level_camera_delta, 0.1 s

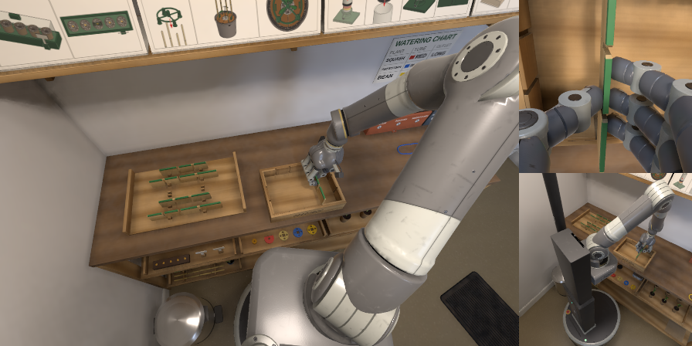R 216 775 476, -11 99 -3, -97 -11 -21, 0, tips 0 -13 175, 30 10 178, 0 10 178, -30 10 178. Base. Head 5 58. Camera 885, 0 85 53, 100 0 0

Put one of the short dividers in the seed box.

R500502501t500518491i500488495m500490496r500489496 B500500500 E501500
